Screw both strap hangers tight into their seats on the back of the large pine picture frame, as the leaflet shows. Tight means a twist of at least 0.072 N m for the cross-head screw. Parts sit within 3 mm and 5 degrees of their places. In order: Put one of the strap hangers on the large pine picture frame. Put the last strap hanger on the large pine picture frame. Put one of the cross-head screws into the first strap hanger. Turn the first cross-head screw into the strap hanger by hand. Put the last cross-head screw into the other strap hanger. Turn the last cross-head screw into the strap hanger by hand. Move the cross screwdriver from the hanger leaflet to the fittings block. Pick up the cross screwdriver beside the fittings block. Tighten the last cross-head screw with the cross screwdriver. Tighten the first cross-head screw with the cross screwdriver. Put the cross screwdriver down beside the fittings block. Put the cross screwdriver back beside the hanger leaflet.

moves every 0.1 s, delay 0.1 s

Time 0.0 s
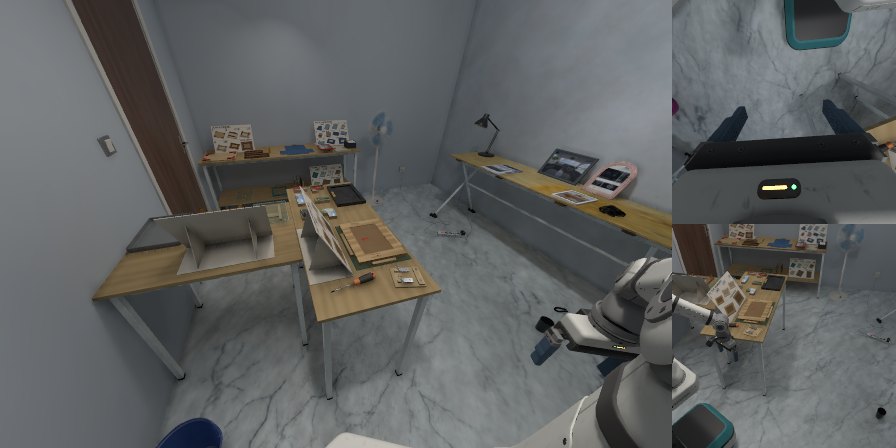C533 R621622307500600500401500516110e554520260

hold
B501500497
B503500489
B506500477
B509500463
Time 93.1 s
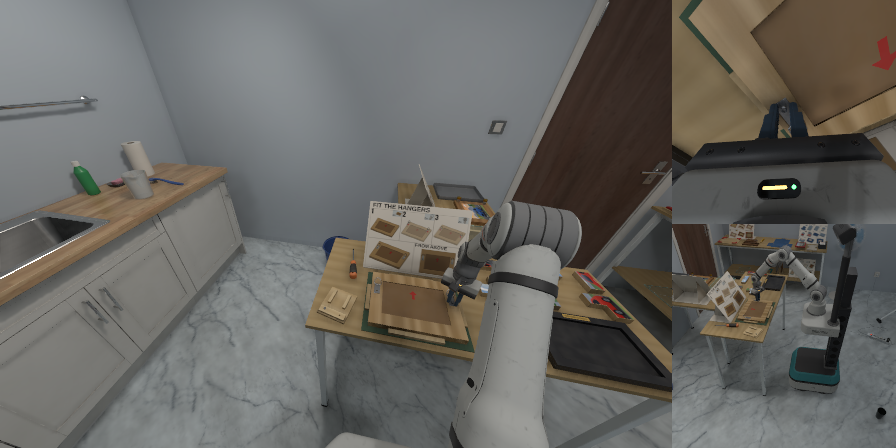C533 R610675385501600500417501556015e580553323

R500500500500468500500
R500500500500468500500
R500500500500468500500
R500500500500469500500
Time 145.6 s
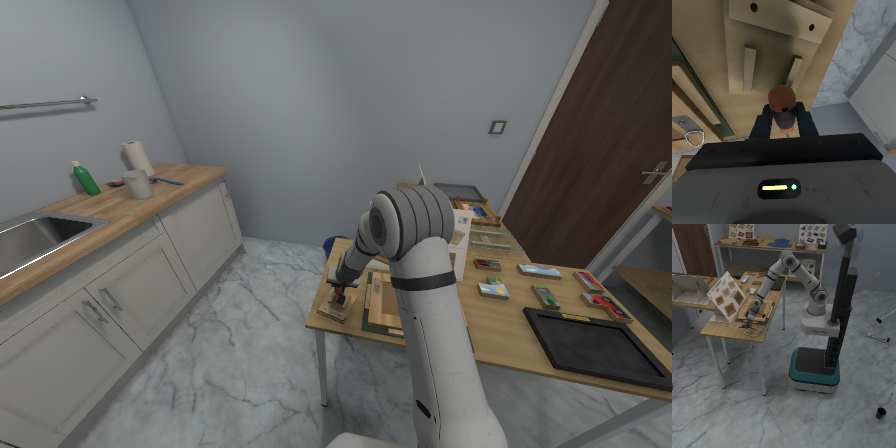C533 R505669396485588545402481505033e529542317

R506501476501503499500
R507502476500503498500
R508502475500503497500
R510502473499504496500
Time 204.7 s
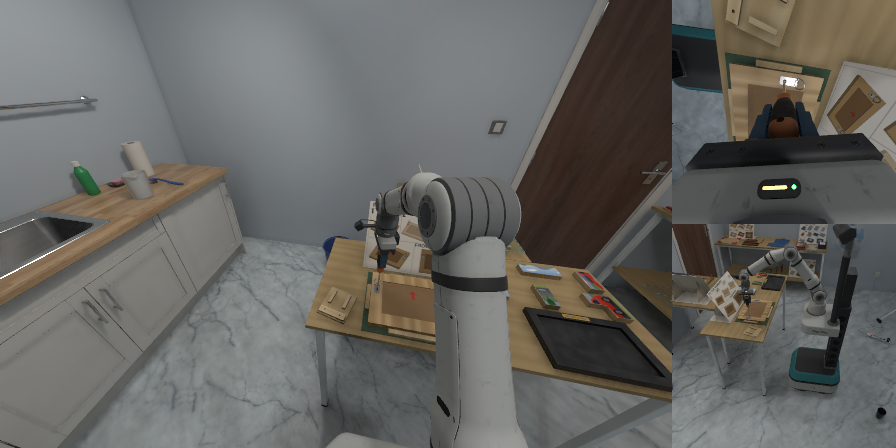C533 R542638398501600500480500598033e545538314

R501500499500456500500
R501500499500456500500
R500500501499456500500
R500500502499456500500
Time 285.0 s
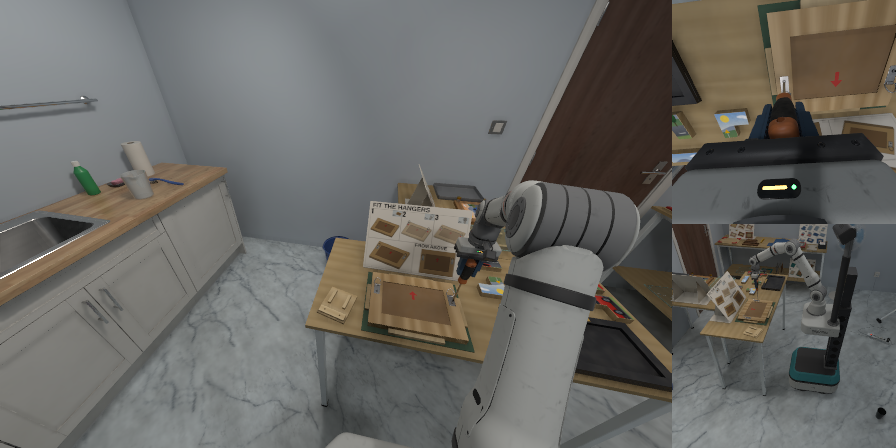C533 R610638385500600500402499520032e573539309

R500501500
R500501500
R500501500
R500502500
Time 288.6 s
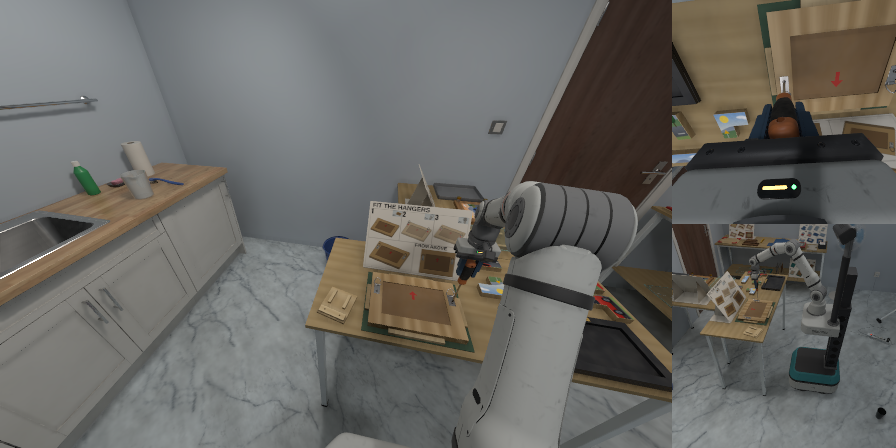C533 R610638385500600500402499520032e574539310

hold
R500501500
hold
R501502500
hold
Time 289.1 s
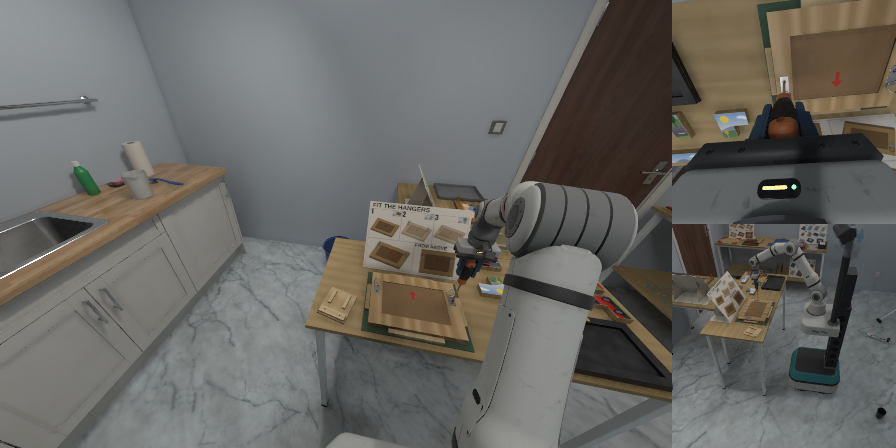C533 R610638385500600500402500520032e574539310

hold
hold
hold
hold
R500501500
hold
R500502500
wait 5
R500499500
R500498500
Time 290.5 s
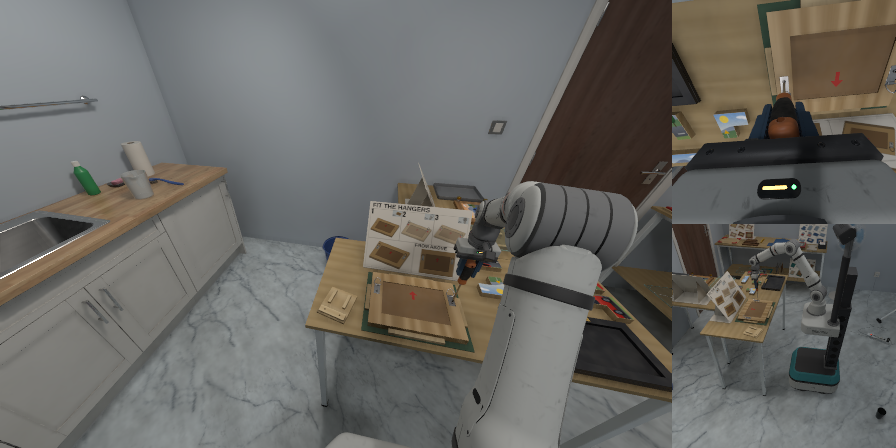C533 R610638385499600500402499520032e574539310

R500497500
R498497498501500499500
R499497499
hold
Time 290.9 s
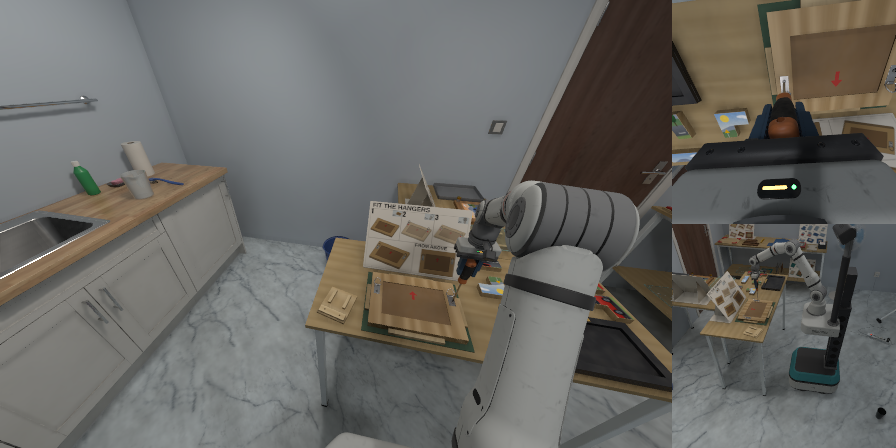C533 R610638384500600501402500520032e573539308

R500499500
hold
hold
R500499500
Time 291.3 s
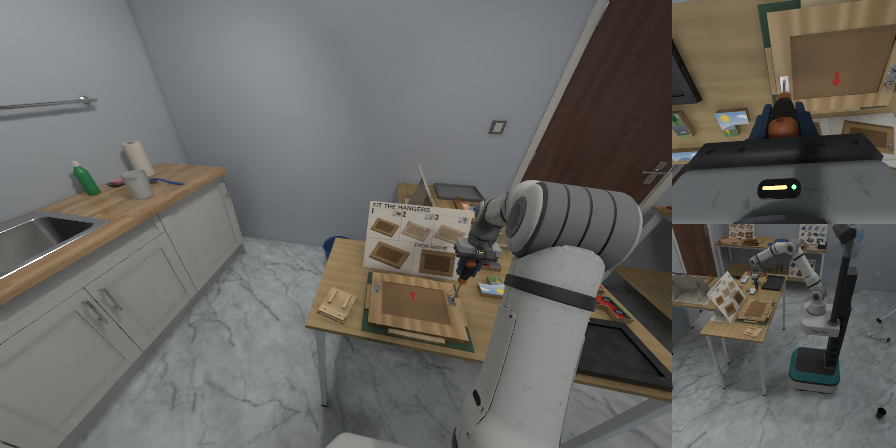C533 R610637385500600501402500520032e573538308

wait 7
R501500500
hold
hold
hold
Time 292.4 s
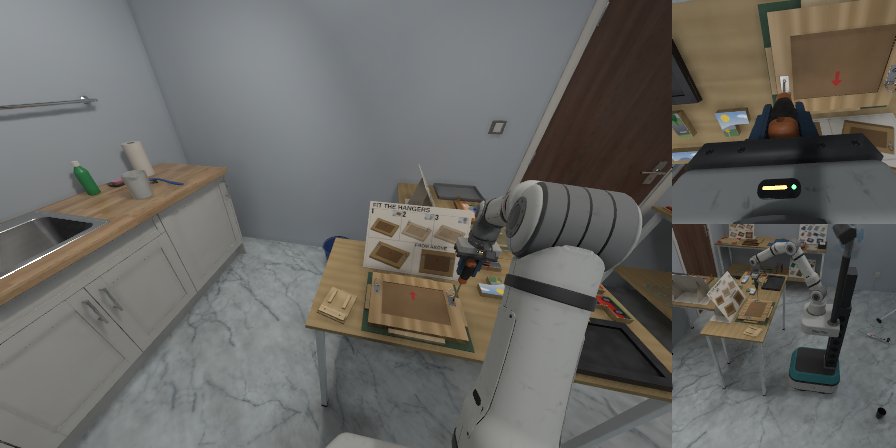C533 R610638385500600501402500520032e573539309

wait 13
R500500500
R500501500
R499502500
R499502500
R500502500
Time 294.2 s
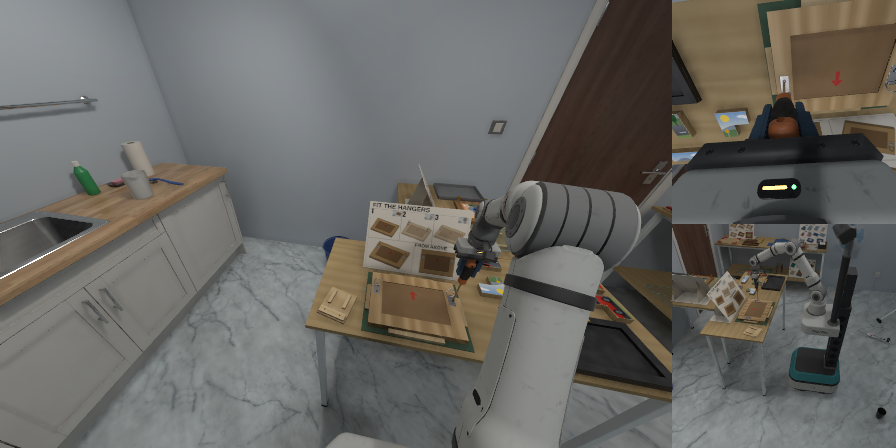C533 R610638385500600501402500520032e573539309

R500503500
R500503500
hold
R500500500500500500500
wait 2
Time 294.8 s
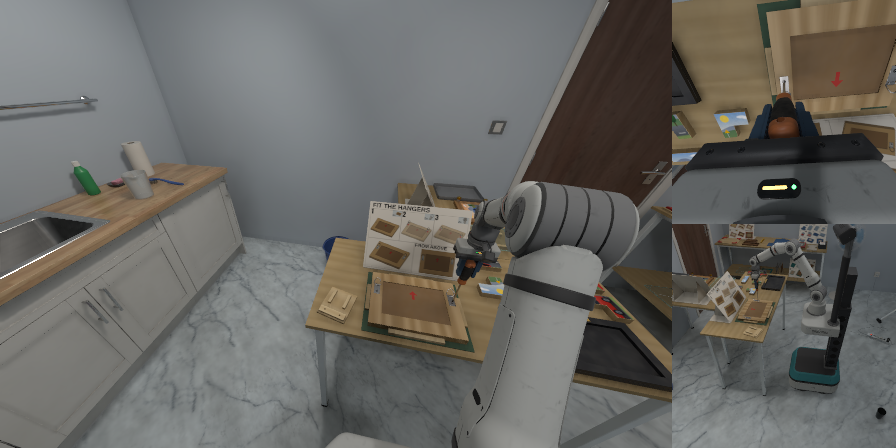C533 R610638385500600501402500520032e573539309

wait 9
R500501500
hold
R500502500500502500500
R500502500500505500500
R500502500500507500500
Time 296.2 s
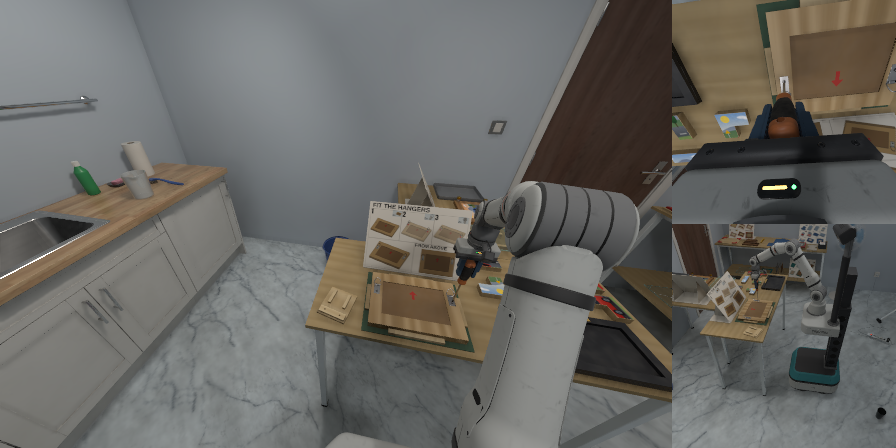C533 R610638385500600501403500523032e573539309

R500501500500508500500
R500502500500509500500
R500502500500509500500
R500501500500509500500
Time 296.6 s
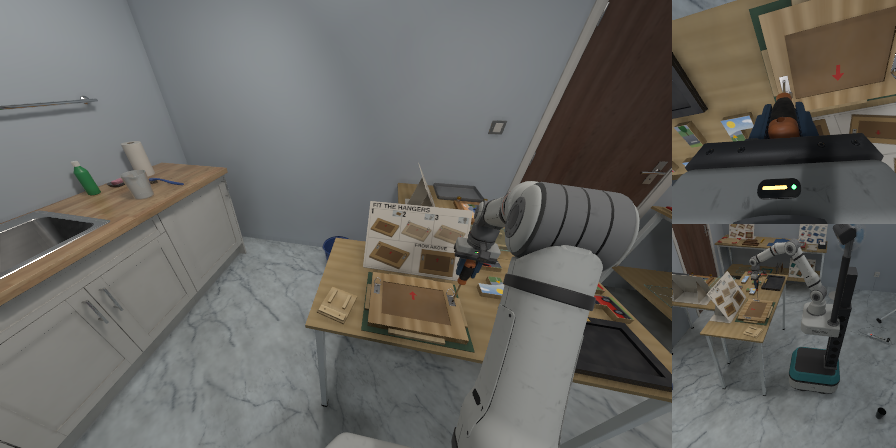C533 R610638385500600501406500535032e573539309

R500501500500508500500
R500502500500508500500
R500502500500509500500
R500501500500509500500
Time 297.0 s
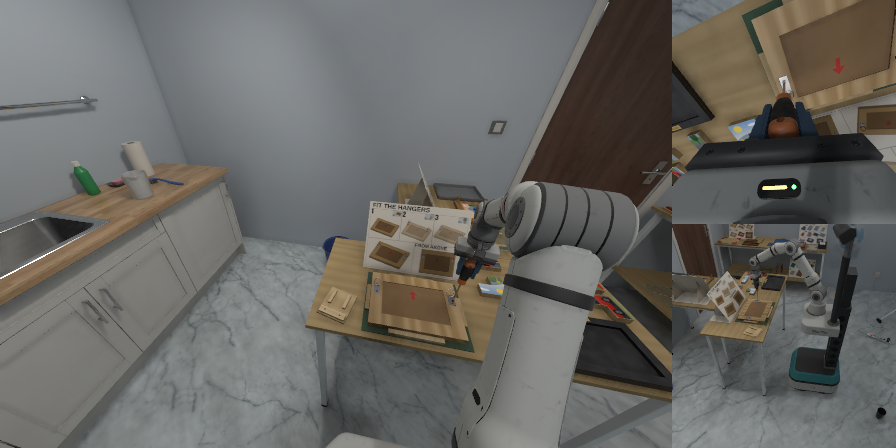C533 R610639385501600501411500546032e573539309

R500501500500509500500
R500501500500508500500
R500501500500508500500
R500502500500508500500
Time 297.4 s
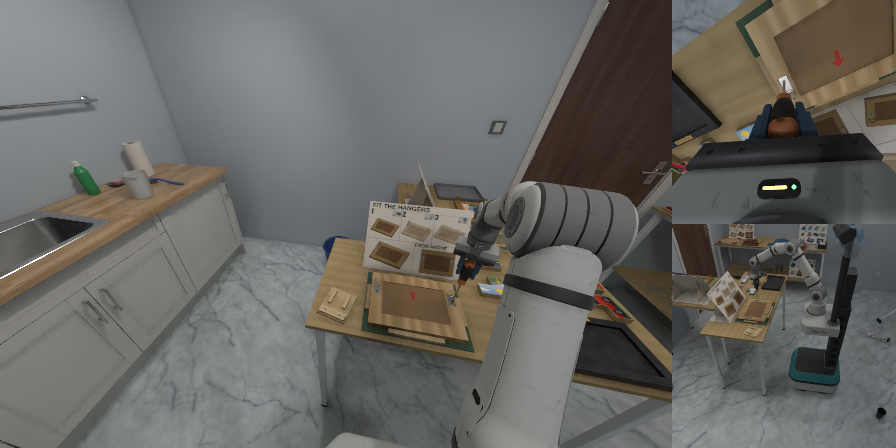C533 R610639385501600501417500556032e573539309

R500502500500509500500
R500500500500497500500
hold
hold
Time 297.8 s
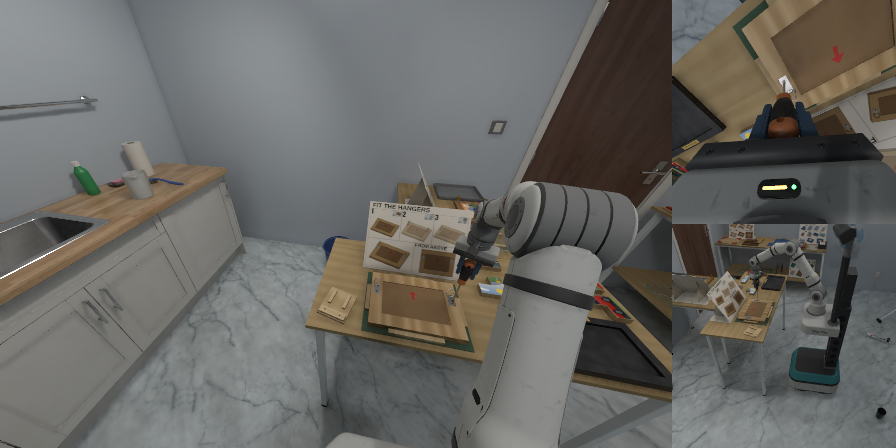C533 R610639385501600501418500557032e573539309

hold
hold
hold
R500501500
hold
R500502500
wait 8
R500503500
hold
R500504500
hold
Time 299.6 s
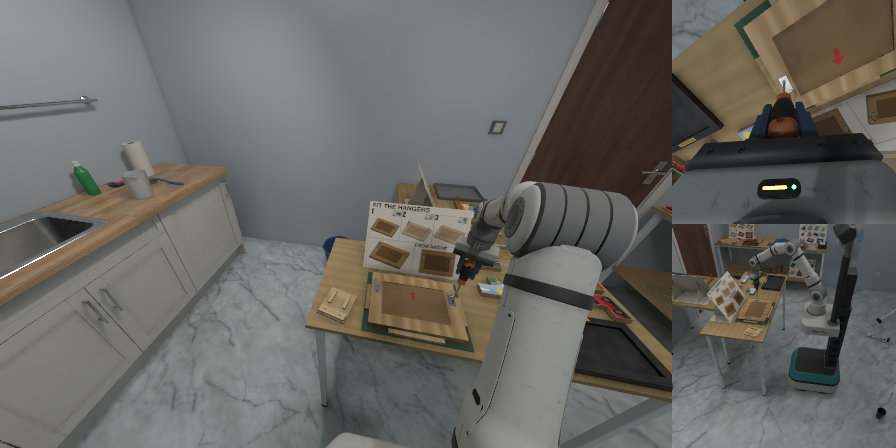C533 R610639385501600501418500557032e573539309

R500504500500504500500
R500504500500511500500
R500504500500515500500
R500504500500517500500
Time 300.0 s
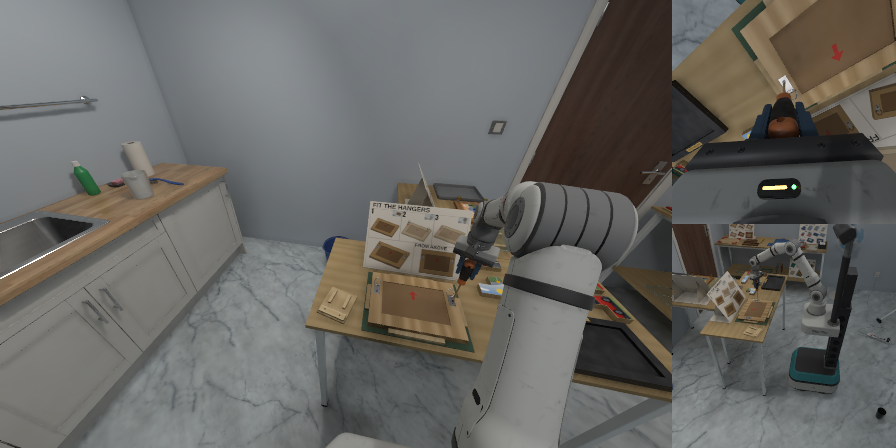C533 R610639385501600501425500567032e573539310

R500504500500518500500
R500504500500518500500
R500504500500518500500
R500504500500518500500
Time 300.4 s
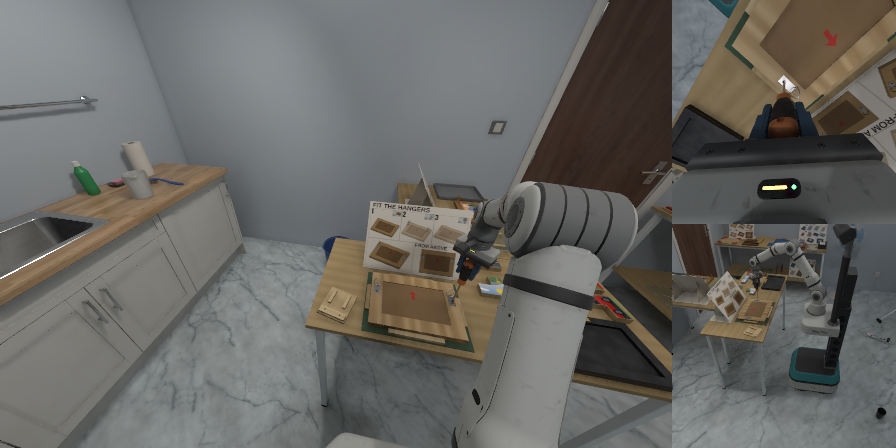C533 R610639385501600501445500583032e573539310

R500504500500518500500
R500504500500518500500
R500504500500518500500
R500504500500518500500
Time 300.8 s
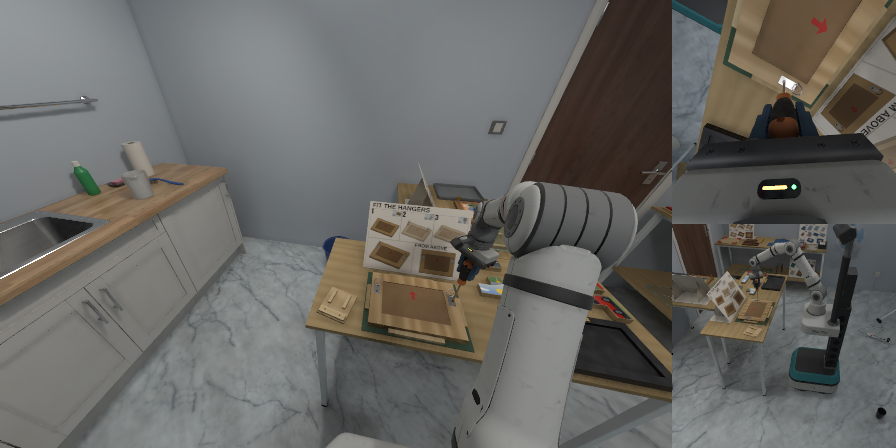C533 R610639385501600500468500595032e573539310

R500504500500518500500
R500504500500518500500
R500504500500517500500
R500504500500517500500
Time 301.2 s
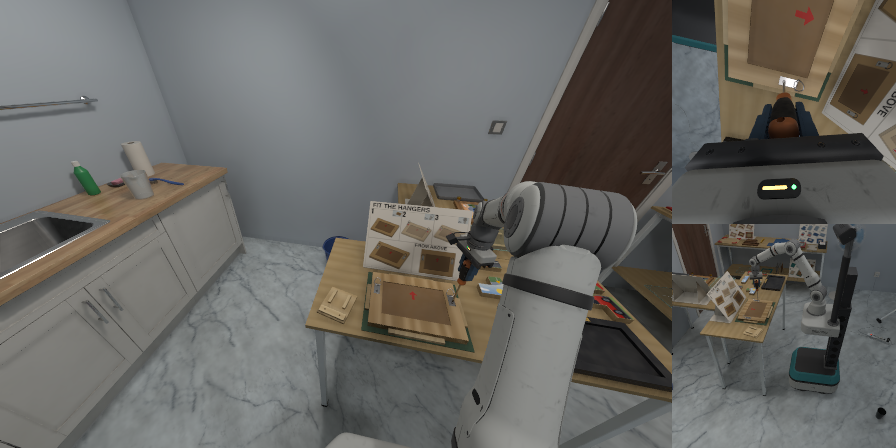C533 R610639385501600500493500600032e573539310

R501505500500518501500
R501504500500518501500
R500504500500518500500
R500504500500518500500
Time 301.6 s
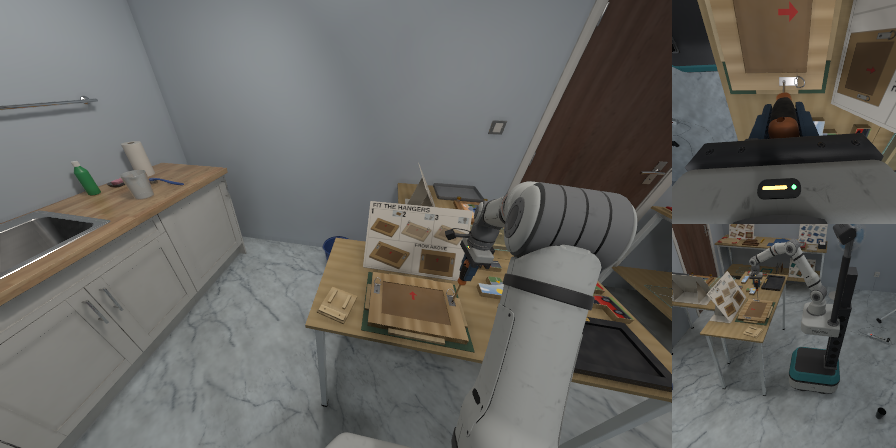C533 R610639385501600500518500598032e573539310

R500504500500518500500
R500504500500518500500
R500505500500518500500
R500504500500518500500
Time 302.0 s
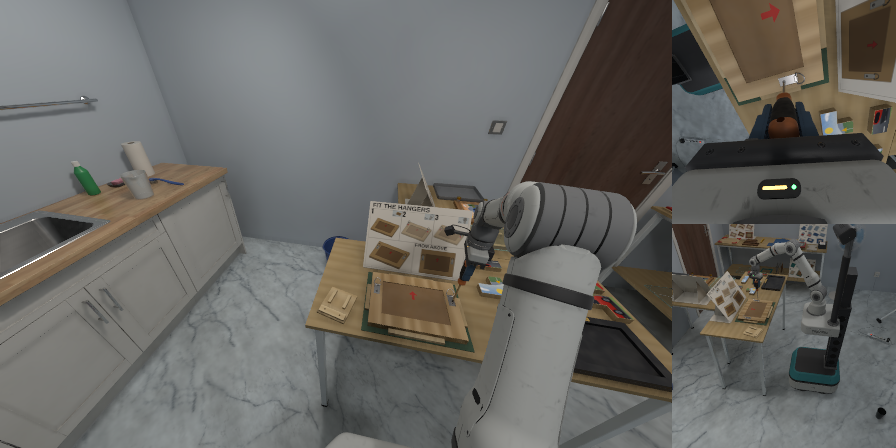C533 R610639385501600500543500590032e573539310

R500504500500518500500
R500504500500518500500
R500505500500518500500
R500504500500518500500
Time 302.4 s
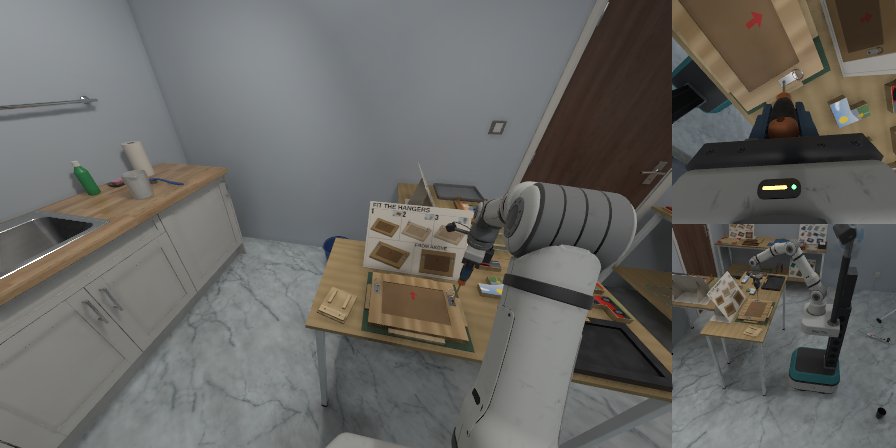C533 R610639384501600499564500577032e573539310

R500504500500518500500
R500504500500517500500
R500505500500517500500
R500504500500518500500
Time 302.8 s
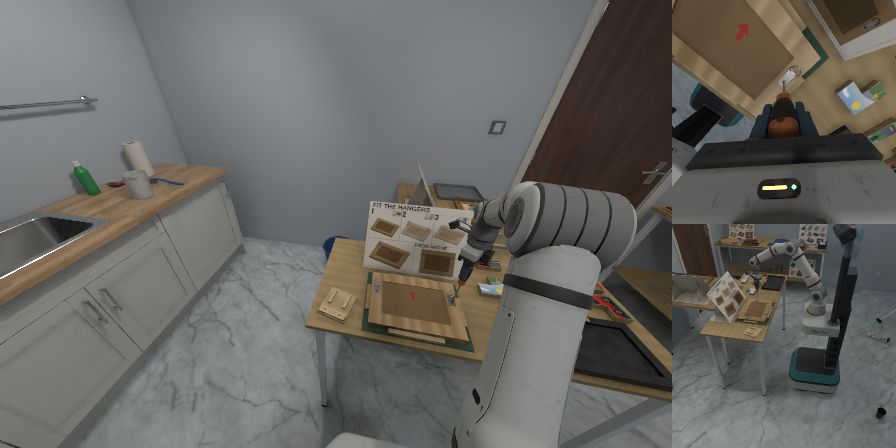C533 R610639384501600499581500558032e573539310

R500504500500518500500
R500504500500518500500
R500505500500518500500
R500504500500518500500
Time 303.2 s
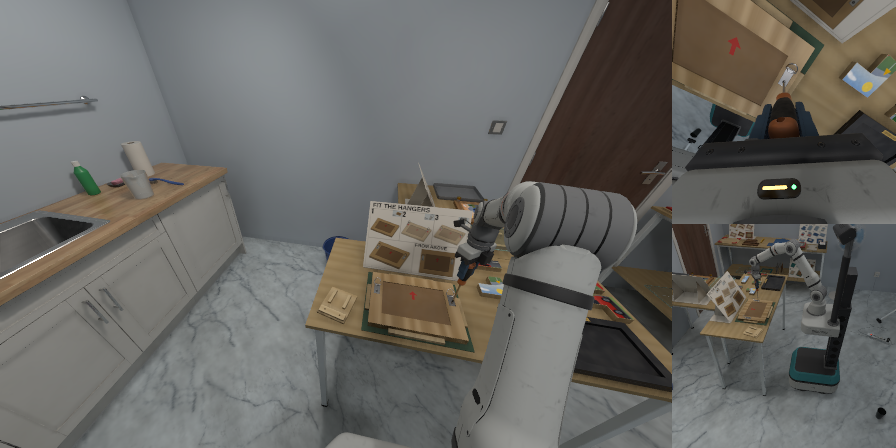C533 R610639384500600499593500536032e573539310

R500502500500513500500
R500499500500505500500
R500499500500498500500
R500499500500495500500
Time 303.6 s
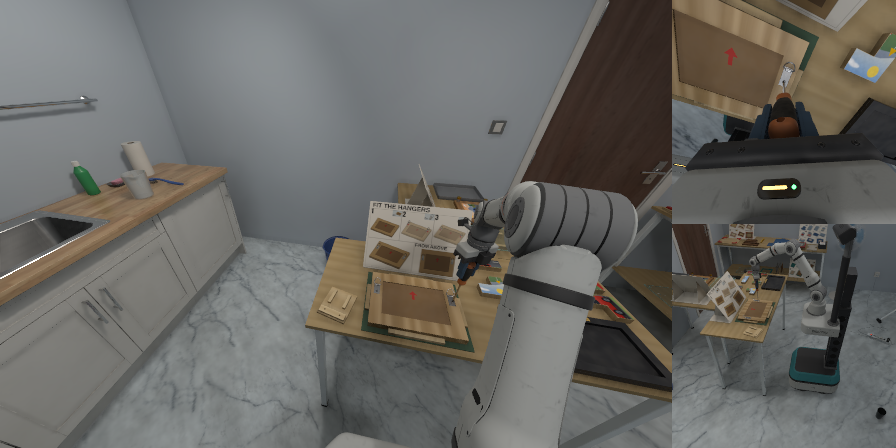C533 R610639384500600499596500527032e573539309

R500498500500496500500
hold
R500497500
R500497500
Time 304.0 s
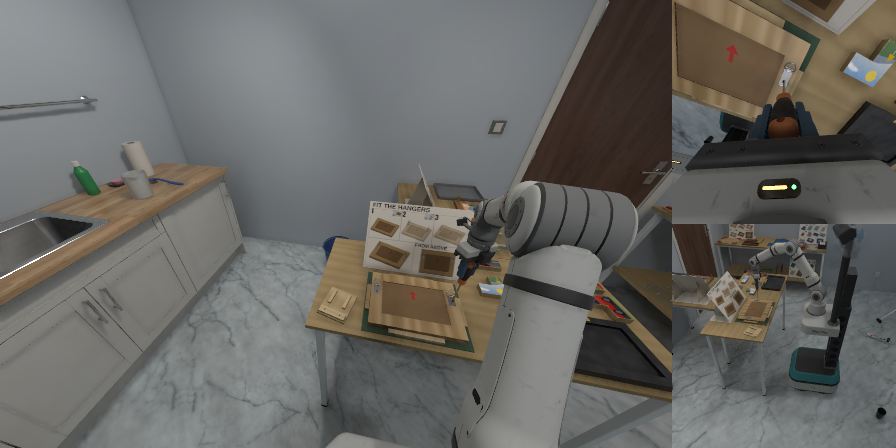C533 R610638384500600499595500530032e573539309

hold
hold
R500499500
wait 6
R500499500500490500500
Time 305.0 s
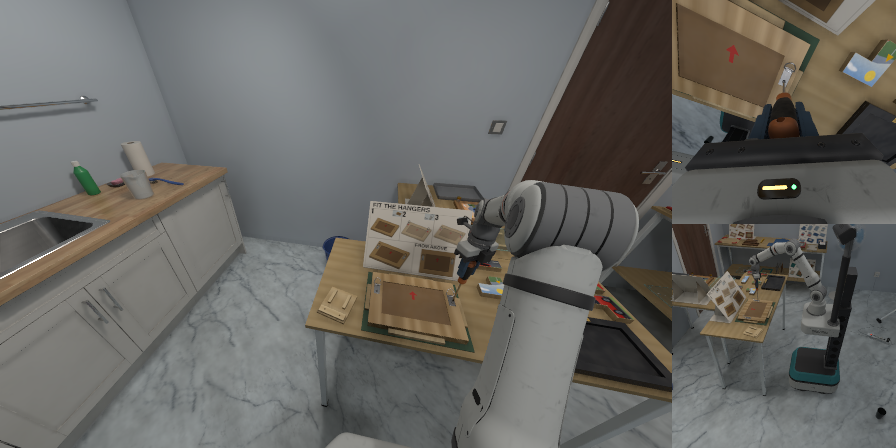C533 R610637384500600499595500530032e573539309

R500499500500472500500
R500500500500458500500
R500500500500453500500
R501500500500453500500
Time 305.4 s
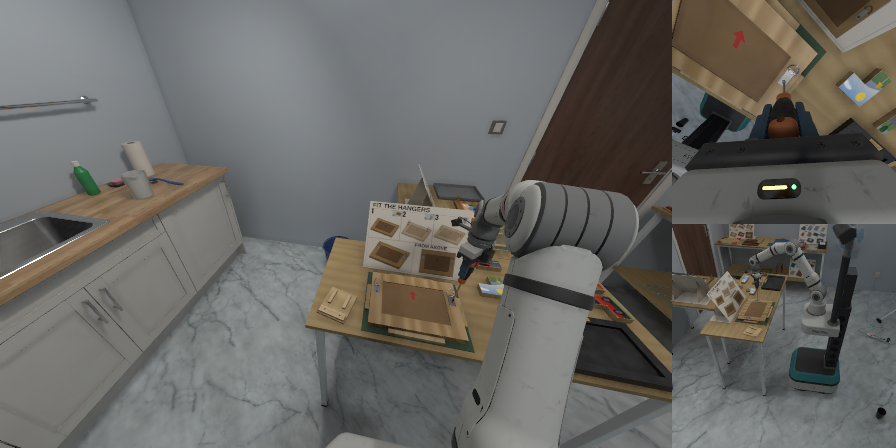C533 R610638384501600499574500567032e573539309

R501499500500453500500
R501499500500453500500
R500499500500453500500
R500499500500453500500
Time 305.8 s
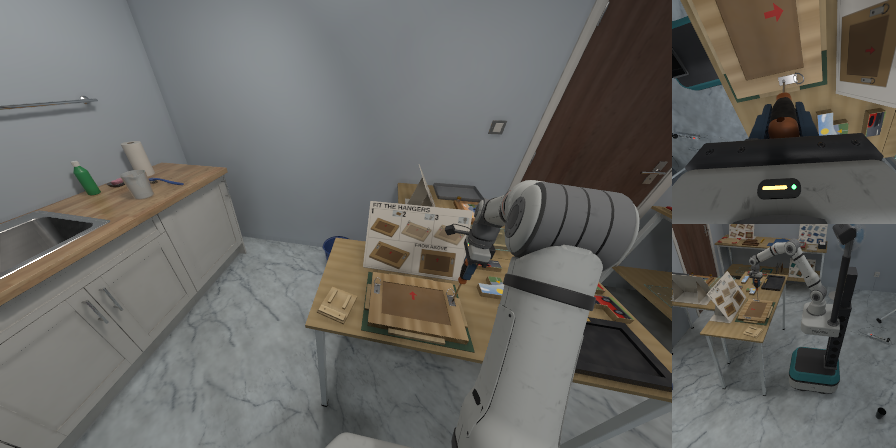C533 R610637385501600500515500599032e573539309

R500499500500453500500
R500499500500453500500
R500500500500453500500
R500500500500453500500
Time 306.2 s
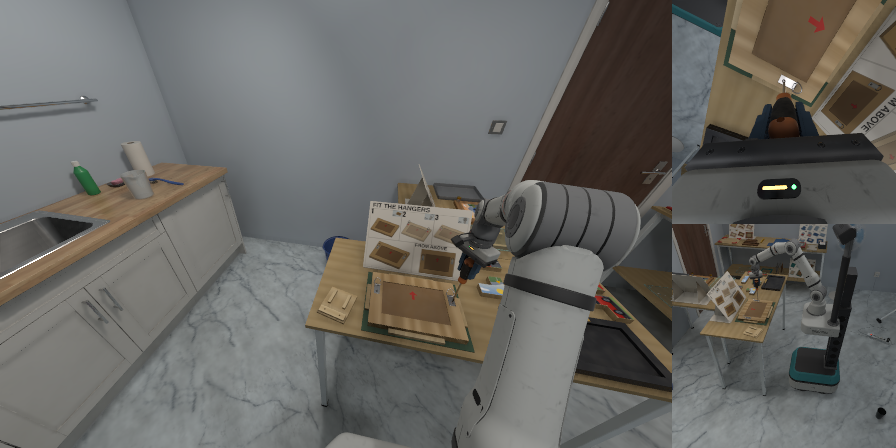C533 R610637385501600501449500586032e573539309

R500500500500453500500
R500500500500453500500
R500500500500453500500
R500500500500453500500
